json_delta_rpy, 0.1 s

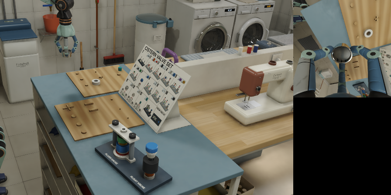R 478 -316 209, 0 0 -100, 72 -69 0, 49, tips 0 -34 146, 28 16 146, -27 15 146. Base. Camera 151 -2041 902, 37 79 -48, 92 -39 6

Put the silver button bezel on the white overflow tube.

{"arm": {"grip": 0.24}, "base": {"forward": 0.9, "left": -10.9, "turn_left": 0.0}}
